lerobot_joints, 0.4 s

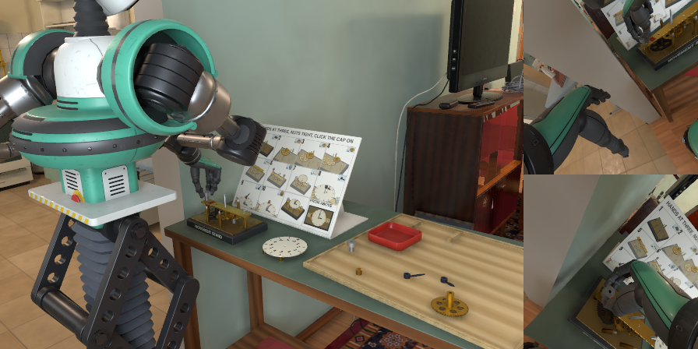R joints 56 -9 -90 73 17 -79 83, 411 200 920, 2 0 -100, 99 11 2, 17, tips 16 31 124, 24 64 125, 6 63 125, -10 40 61, -21 40 55. L joints -57 20 37 139 45 -54 -8, 229 382 941, 0 0 -100, -100 0 0, 96, tips 15 12 123, 21 -106 124, 4 -106 125, -13 -107 122, -28 -104 102. Torso joints 396. Base. Camera -470 -890 1390, 69 66 -29, 68 -73 -5
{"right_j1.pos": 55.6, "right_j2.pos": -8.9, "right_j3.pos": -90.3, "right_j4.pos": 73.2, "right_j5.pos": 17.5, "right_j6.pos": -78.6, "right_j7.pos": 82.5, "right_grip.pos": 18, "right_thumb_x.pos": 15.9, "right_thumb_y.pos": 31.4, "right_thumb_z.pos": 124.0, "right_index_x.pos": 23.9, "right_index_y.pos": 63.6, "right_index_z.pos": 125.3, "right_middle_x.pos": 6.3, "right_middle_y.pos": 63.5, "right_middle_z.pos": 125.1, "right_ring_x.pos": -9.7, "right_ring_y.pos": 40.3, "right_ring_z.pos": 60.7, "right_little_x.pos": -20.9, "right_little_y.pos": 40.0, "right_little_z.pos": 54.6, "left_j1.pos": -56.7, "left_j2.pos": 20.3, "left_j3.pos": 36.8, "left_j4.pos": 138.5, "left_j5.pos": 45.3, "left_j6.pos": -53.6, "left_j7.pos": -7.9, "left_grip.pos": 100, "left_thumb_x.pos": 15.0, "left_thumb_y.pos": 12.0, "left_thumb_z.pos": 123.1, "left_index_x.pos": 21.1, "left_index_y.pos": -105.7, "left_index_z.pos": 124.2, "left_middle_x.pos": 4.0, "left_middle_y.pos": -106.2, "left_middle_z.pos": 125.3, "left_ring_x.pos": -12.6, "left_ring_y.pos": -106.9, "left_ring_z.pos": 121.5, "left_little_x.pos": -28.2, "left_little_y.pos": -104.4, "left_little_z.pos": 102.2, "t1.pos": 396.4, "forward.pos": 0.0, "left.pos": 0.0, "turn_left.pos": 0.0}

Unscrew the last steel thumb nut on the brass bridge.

{"right_j1.pos": 62.9, "right_j2.pos": 1.7, "right_j3.pos": -94.1, "right_j4.pos": 78.4, "right_j5.pos": 39.2, "right_j6.pos": -50.1, "right_j7.pos": 41.5, "right_grip.pos": 2, "right_thumb_x.pos": 16.1, "right_thumb_y.pos": 45.8, "right_thumb_z.pos": 119.2, "right_index_x.pos": 22.9, "right_index_y.pos": 55.8, "right_index_z.pos": 123.4, "right_middle_x.pos": 6.2, "right_middle_y.pos": 56.1, "right_middle_z.pos": 122.0, "right_ring_x.pos": -9.7, "right_ring_y.pos": 41.2, "right_ring_z.pos": 56.9, "right_little_x.pos": -20.9, "right_little_y.pos": 39.9, "right_little_z.pos": 52.6, "left_j1.pos": -56.8, "left_j2.pos": 20.3, "left_j3.pos": 36.9, "left_j4.pos": 138.5, "left_j5.pos": 45.5, "left_j6.pos": -53.5, "left_j7.pos": -8.0, "left_grip.pos": 100, "left_thumb_x.pos": 15.0, "left_thumb_y.pos": 12.0, "left_thumb_z.pos": 123.1, "left_index_x.pos": 21.1, "left_index_y.pos": -105.7, "left_index_z.pos": 124.2, "left_middle_x.pos": 4.0, "left_middle_y.pos": -106.2, "left_middle_z.pos": 125.3, "left_ring_x.pos": -12.6, "left_ring_y.pos": -106.9, "left_ring_z.pos": 121.5, "left_little_x.pos": -28.2, "left_little_y.pos": -104.4, "left_little_z.pos": 102.2, "t1.pos": 396.1, "forward.pos": 0.0, "left.pos": 0.0, "turn_left.pos": 0.0}
